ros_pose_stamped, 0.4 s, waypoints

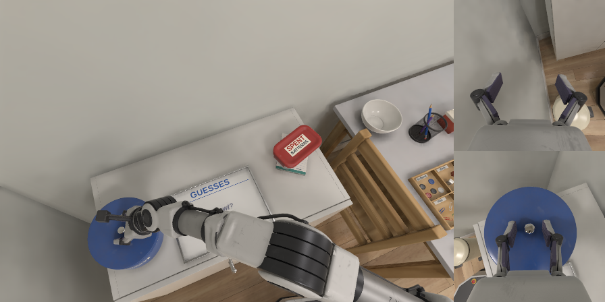R 815 -173 112, 60 29 -74, 44 -90 0, 49. L 601 300 105, 62 -40 -67, -76 -53 -39, 96. Camera 502 -170 865, 17 -41 -90, -92 -39 1
right_pose: {position: {x: 0.8154, y: -0.1729, z: 0.1120}, orientation: {x: -0.910, y: -0.211, z: -0.348, w: 0.080}}
right_gripper: {position: 0.0494}
left_pose: {position: {x: 0.6007, y: 0.2996, z: 0.1048}, orientation: {x: 0.774, y: -0.487, z: 0.405, w: 0.004}}
left_gripper: {position: 0.0960}

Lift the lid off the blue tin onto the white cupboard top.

right_pose: {position: {x: 0.8163, y: -0.1732, z: 0.1092}, orientation: {x: -0.910, y: -0.212, z: -0.348, w: 0.080}}
right_gripper: {position: 0.0093}
left_pose: {position: {x: 0.6004, y: 0.2996, z: 0.1048}, orientation: {x: 0.774, y: -0.487, z: 0.406, w: 0.003}}
